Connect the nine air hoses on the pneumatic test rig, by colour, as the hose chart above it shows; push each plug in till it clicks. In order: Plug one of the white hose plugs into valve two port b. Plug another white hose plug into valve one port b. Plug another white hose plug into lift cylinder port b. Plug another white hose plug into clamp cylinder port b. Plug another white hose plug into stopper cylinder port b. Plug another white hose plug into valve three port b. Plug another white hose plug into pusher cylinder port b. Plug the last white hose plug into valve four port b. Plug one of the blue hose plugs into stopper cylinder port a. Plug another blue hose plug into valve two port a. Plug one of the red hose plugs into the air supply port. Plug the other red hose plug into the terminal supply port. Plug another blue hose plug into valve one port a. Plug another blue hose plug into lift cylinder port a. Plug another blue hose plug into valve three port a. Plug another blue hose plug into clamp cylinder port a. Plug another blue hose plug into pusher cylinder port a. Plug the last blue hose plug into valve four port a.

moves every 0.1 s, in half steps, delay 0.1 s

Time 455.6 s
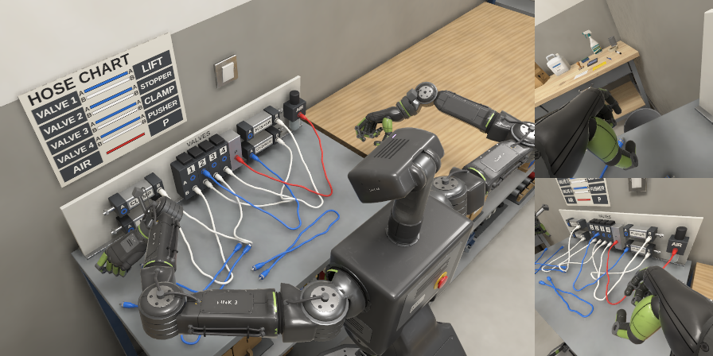C544 R568740531465574442414500552014t517527606i517568608m506543574r490540566l479539560e665714501 L394755433466594505570522567029t516484608i516424608m506456574r490460566l479461560e443711373

L499482497t501494499i501505500
Li500503500
Li500503500
hold
hold
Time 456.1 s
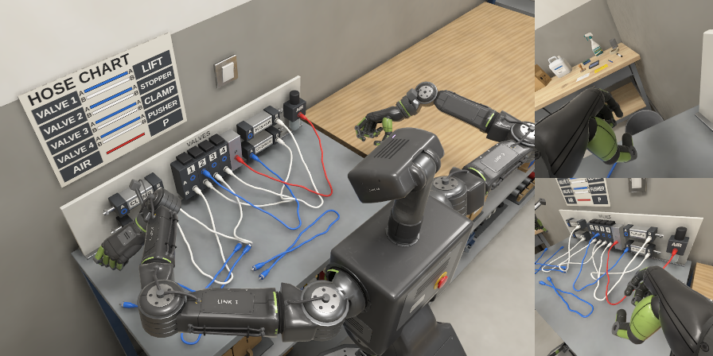C544 R568740531465574442414500552014t517527606i517568608m506543574r490540566l479539560e665714501 L393752433466594505570522567017t517476607i517432608m506456574r490460566l479461560e443710373

L506498502503498499500t500498499i501504499m500500499r500500499l500500499
L511496505506496499500t499499500i500502500r500499500l501500500
L520492514510492500500t500496499i501504499m500500498r500500499l500499499
L530490520514486500500t500499500i500498500m500500501r500500501l500500501
L539508524517484500500
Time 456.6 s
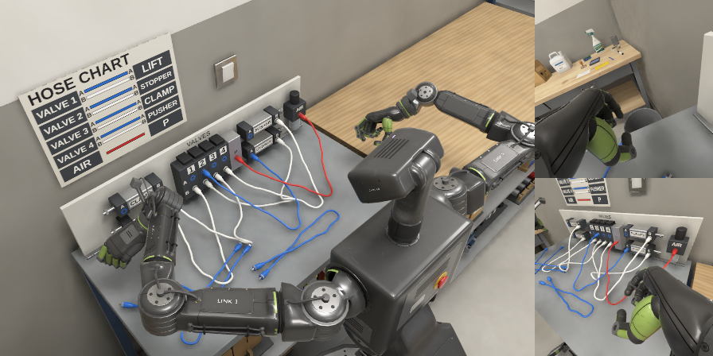C544 R568740531465574442414500552014t517527606i517568608m506543574r490540566l479539560e665714501 L396751436466593509567518572013t517474606i518435607m506456573r490460565l479461559e443711376

L541532525520482499500i499497501
L539560524520482499500e499526519
L537580523517484500500
L532582520514486500500
L529572518512490501500
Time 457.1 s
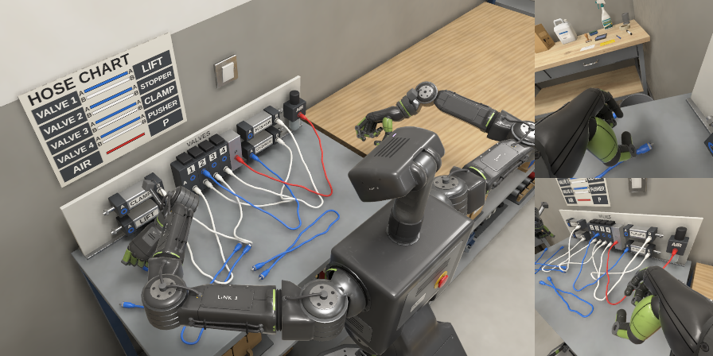C544 R568740531465574442414500552014t517527606i517568608m506543574r490540566l479539560e665713500 L407766444463591519554505584015t517474606i517432608m506456575r490460566l478461560e443719382

L518546510509492501500
L511526505506496499500
L504510501
hold
L499498497502500501500
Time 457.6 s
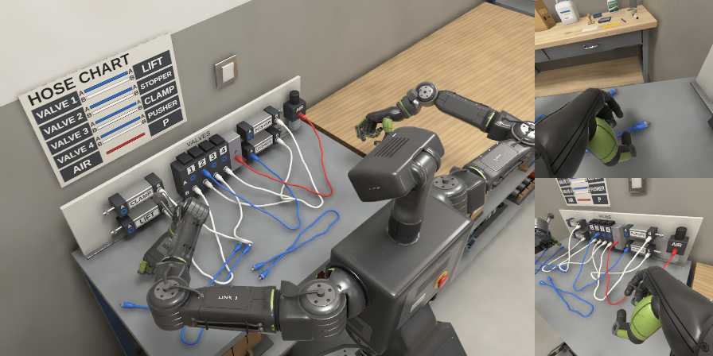C544 R568740531465574442414500552014t517527606i517568608m506543574r490540566l479539560e665713500 L411775446462590522550500586015t517474606i517432608m506456575r490460566l478461560e444723384

hold
hold
L493506500
L483518503
L473532508500502500500e502506511
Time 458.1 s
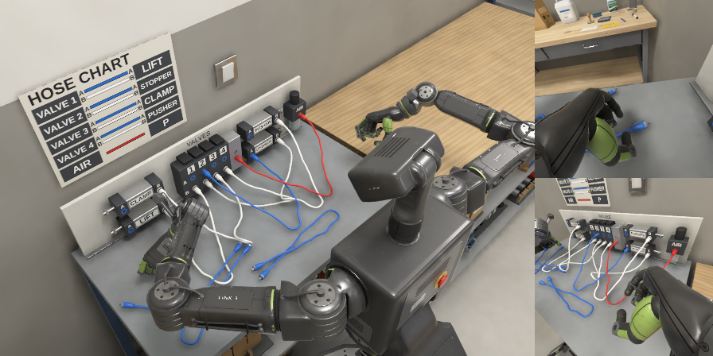C544 R568740531465574442414500552014t517527606i517568608m506543574r490540566l479539560e665713500 L409776447462590522550500586015t517474606i517432608m506456575r490460566l478461560e444724384

L467540509500504500500
L475536507
L487530501
L496520499
L499512497
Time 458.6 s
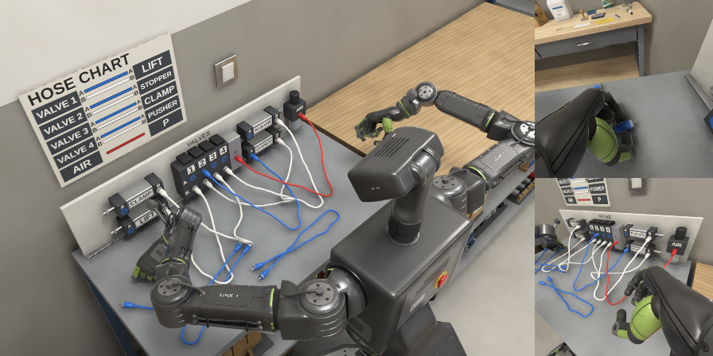C544 R568740531465574442414500552014t517527606i517568608m506543574r490540566l479539560e665713500 L403786449462590522552500586015t517474606i517432608m506456575r490460566l478461560e445728387

L501504498
hold
Lt500495500i501505500
hold
hold
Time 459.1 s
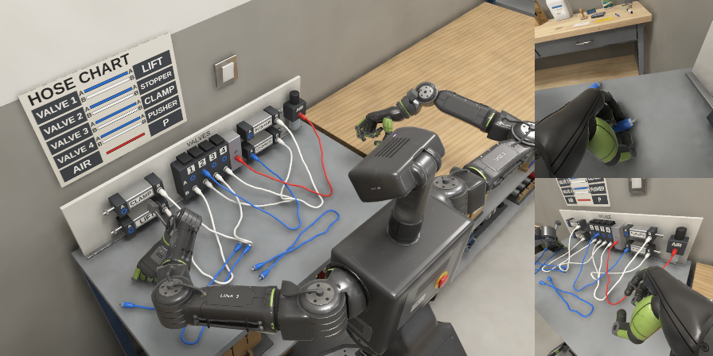C544 R568740531465574442414500552014t517527606i517568608m506543574r490540566l479539560e665713500 L403786449462590523552500586012t518472606i518434608m507456574r490460566l478461560e445728387

Li500505500
Li500505500
Lt499501500i500505500
Lt500503500i501505500
Li501505500
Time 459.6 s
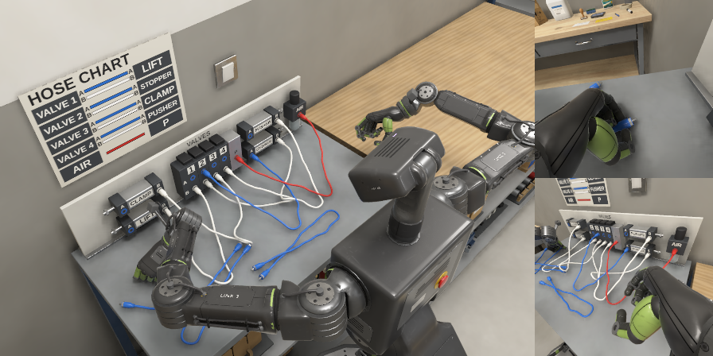C544 R568740531465574442414500552014t517527606i517568608m506543574r490540566l479539560e665713500 L403786449462590523552500586006t517470606i518441608m507456574r490460566l478461560e445728387

Lt501494498i501505497m500500499r500500499l501499499
L500494500t501485495i502509494m500500497r500500497l501500497
L498484499t502480491i503513490
L499470497501500498500t501484493i502512492m500500497r500500497l501500497
L501460496t501488495i501511494m500500497r500500497l501500497
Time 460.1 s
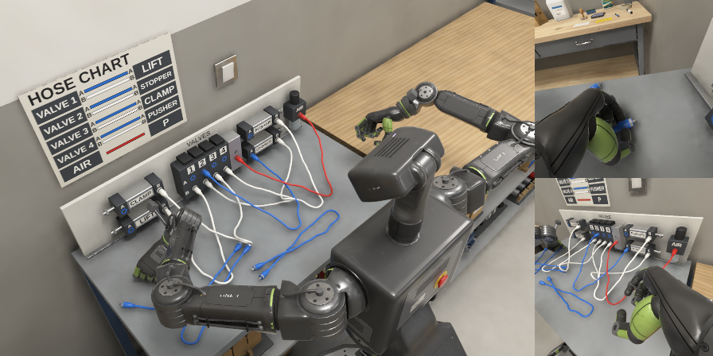C544 R568740531465574442414500552014t517527606i517568608m506543574r490540566l479539560e665713500 L403785449462590523552500586002t518467605i519444607m507456572r490460564l479461557e444727387

L501464496t500493497i501508496m500500497r500500497
L499476497i501508496m500500497r500500497l500500498
L498488499m500500497r500500497l500500498
Lm500500497l500500498
L499498497
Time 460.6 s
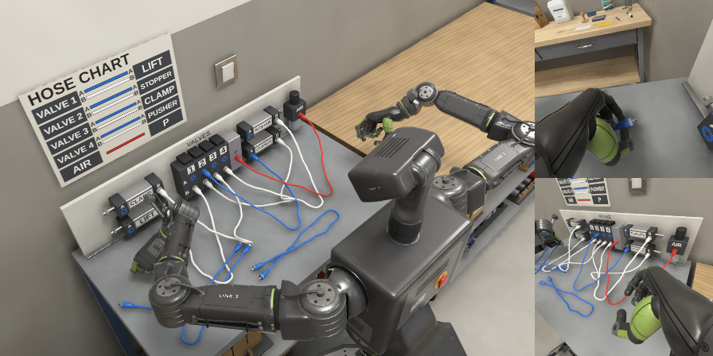C544 R568740531465574442414500552014t517527606i517568608m506543574r490540566l479539560e665713500 L403778449463590523552500586002t517466606i518442608m507456567r490460559l479461554e444725386

Lm500500497r500499498l500499498
hold
hold
Lm500499498r499499499l500499499
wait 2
L504492501500502500500r500498499l500499500
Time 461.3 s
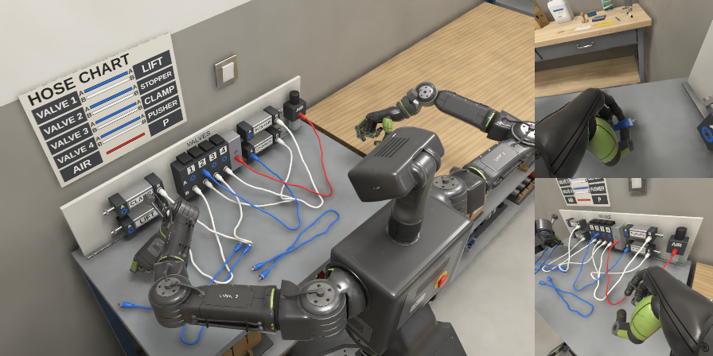C544 R568740531465574442414500552014t517527606i517568608m506543574r490540566l479539560e665713500 L403778449463590523552500586003t517466606i518442608m507455562r490459557l478459551e444724386

L509482501500506500500
L517466507501512503500e497478493
L527450514501518503500
L537438520502522501500
L542432524502524501500
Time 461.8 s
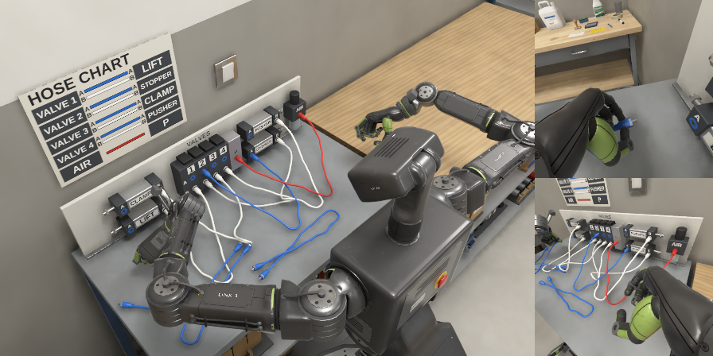C544 R568740531465574442414500552014t517527606i517568608m506543574r490540566l479539560e665713500 L409768452465589528562500578003t517466606i518442608m507455562r490457556l478458551e444719384

L546436529500526500500
L548442533500526500500
L549446538500526500500e503470514
L551452542500524500500
L551460549500520500500
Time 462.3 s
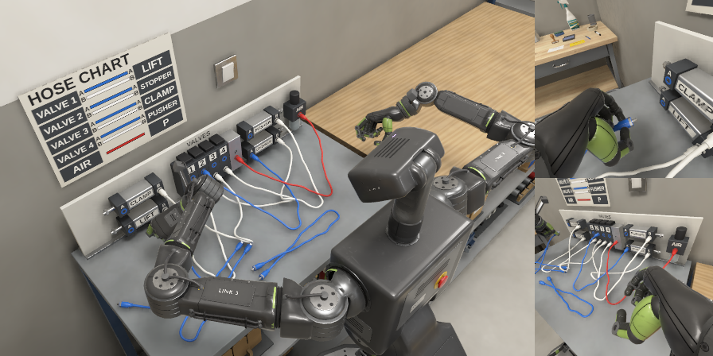C544 R568740531465574442414500552014t517527606i517568608m506543574r490540566l479539560e665713501 L422753463472589536579501561003t517466606i518442608m507455562r490457556l478458551e444712387

L549470556500514500500
L546482563500508500500
L546492568501502498500e520492570
L545492569503500495500e525490570
L541484567507498493500
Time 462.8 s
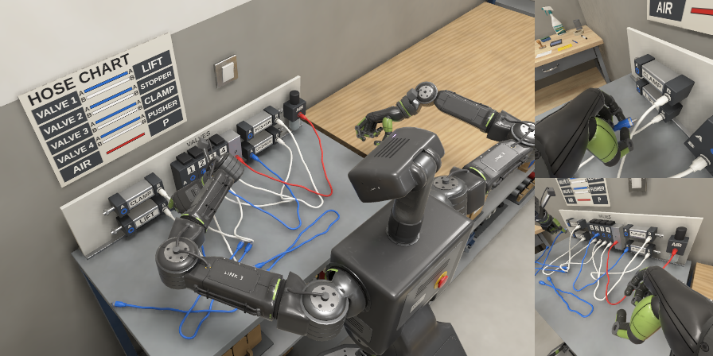C544 R568740531465574442414500552014t517527606i517568608m506543574r490540566l479539560e665713501 L435748481476589538583499555003t517466606i518442608m507455562r490457556l478458551e449710404

L535480565515492481500i502510495
L527486562524488468500t501491495i502511493
L518514558530486460500t502493496i502510494
L511542554532484461500t502491495i503511493
L504560547527488468500t502489495i503513493e505540513
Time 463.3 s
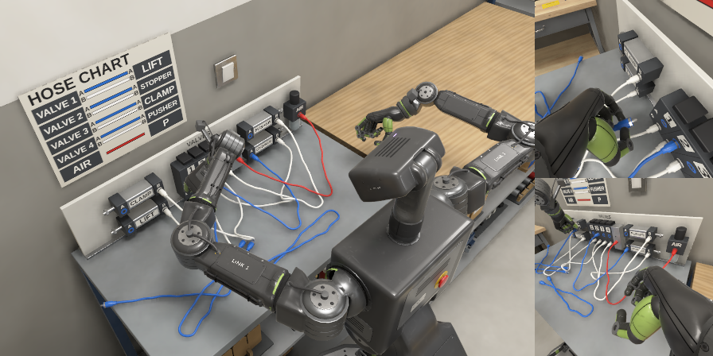C544 R568740531465574442414500552014t517527606i517568608m506543574r490540566l479539560e665713500 L443750500495583556571464560003t518466606i519442608m507455562r490457556l478458551e453715415

L498562538520492478500t502487493i502514491
L490548529511496488500t502486492i500516490
L484530523506498495500t503484491i504517489
L487514515t503486493i503516491
L491506506t503488494i502514492
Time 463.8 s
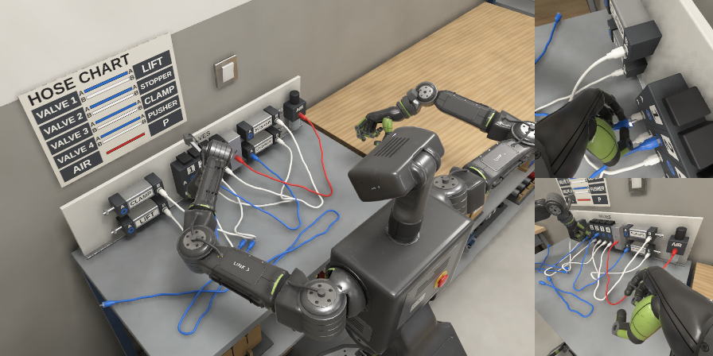C544 R568740531465574442414500552014t517527606i517568608m506543574r490540566l479539560e665713500 L440762509502577564564450559002t517466606i519443608m507455562r490457556l478458551e455722418

Lt502493496i502510495r500499499l500500499
Lt502494497i502508496
hold
L501498498i501509495
hold
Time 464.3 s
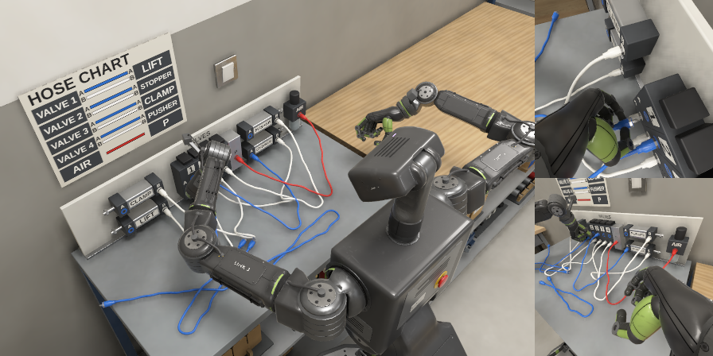C544 R568740531465574442414500552014t517527606i517568608m506543574r490540566l479539560e665713500 L440762509501577564564450559003t518466606i519442608m507455562r490456555l478458550e456722418

hold
hold
hold
hold
hold
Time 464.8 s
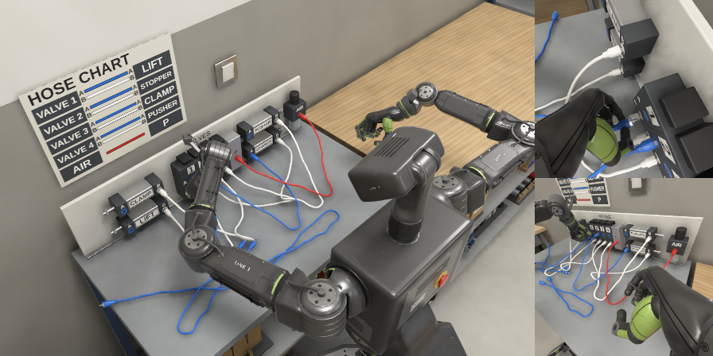C544 R568740531465574442414500552014t517527606i517568608m506543574r490540566l479539560e665713500 L440762509501577564564450559003t518466606i518442608m507455562r490456555l478458550e456722418

hold
hold
hold
hold
hold
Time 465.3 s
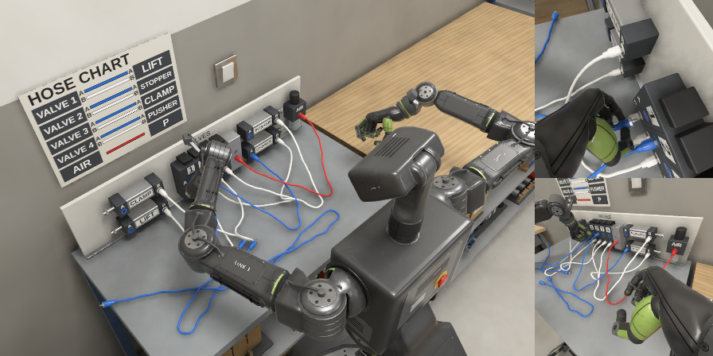C544 R568740531465574442414500552014t517527606i517568608m506543574r490540566l479539560e665713500 L440762509501577564564450559003t518466606i518442608m507455562r490456555l478458550e456722418

hold
hold
hold
L496498502495496497500
L493500507493494493500
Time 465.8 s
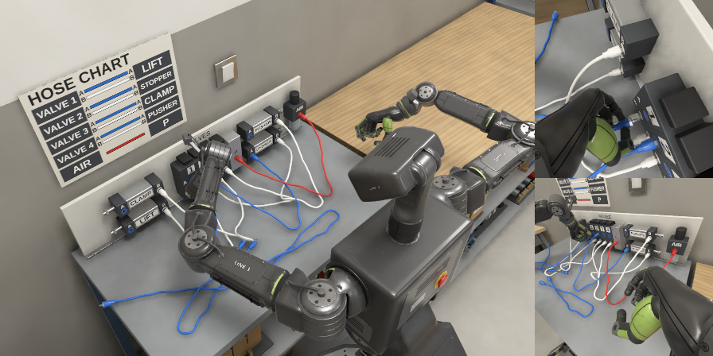C544 R568740531465574442414500552014t517527606i517568608m506543574r490540566l479539560e665713500 L440763509502578563563450560003t518466606i518442608m507455562r490456555l478458550e456722420

L493500510491494492500
L492500509493496493500
L493498507496498495500
L492498504
L496496499
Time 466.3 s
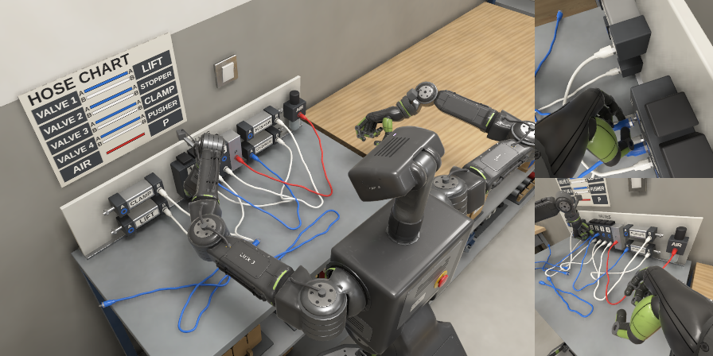C544 R568740531465574442414500552014t517527606i517568608m506543574r490540566l479539560e665713500 L438763512504581558558450565003t518466606i518442608m507455562r490456555l478458550e461720426

L497492498i502510494r500500501l501500501
L496492499t501491496i502512493
L497494501t502489495i503513492
L497492501t502488494i503515491
L498492499t503486493i504516490
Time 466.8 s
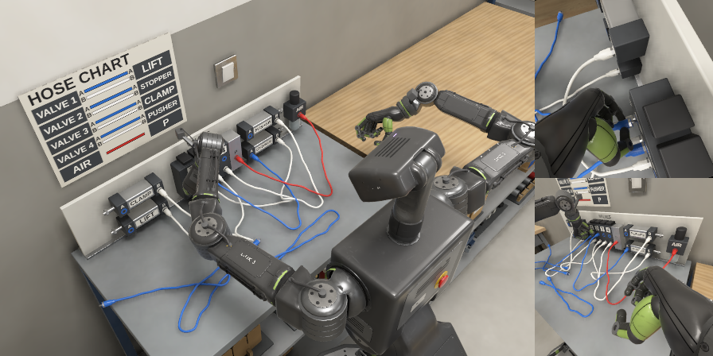C544 R568740531465574442414500552014t517527606i517568608m506543574r490540566l479539560e665713500 L437762512504581559558450565002t517466606i518442608m507455562r490456556l478458551e461720426

L497492498t503484491i504517488
L497492498
L498492499i504517489
L500490500
L500490500
